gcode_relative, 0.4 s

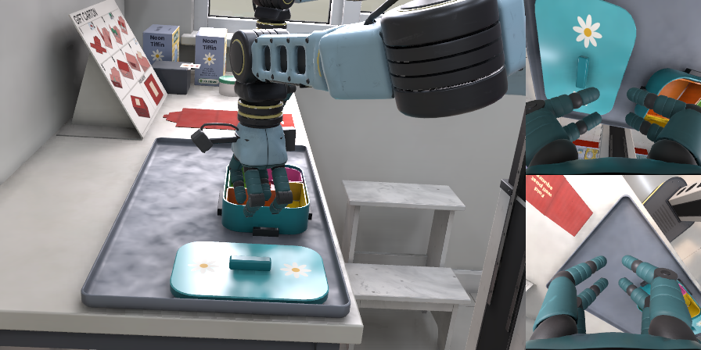R 379 -273 125, 0 0 -100, -70 71 0, 19, tips 18 -16 130, 19 19 131, -19 15 131, -19 -16 131. L 405 145 72, -4 -1 -100, 23 -97 1, 30, tips 19 23 109, 19 -23 109, -19 -23 109, -19 23 109. Base. Camera 447 908 422, -6 -93 -36, -100 4 6

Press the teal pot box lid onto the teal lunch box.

T1 G91 G1 X-0.1 Y0.4 Z0.1 A0.0 B0.0 C0.0 S18.9
T2 G91 G1 X6.0 Y40.7 Z-20.4 A0.5 B-1.4 C-10.4 S29.7
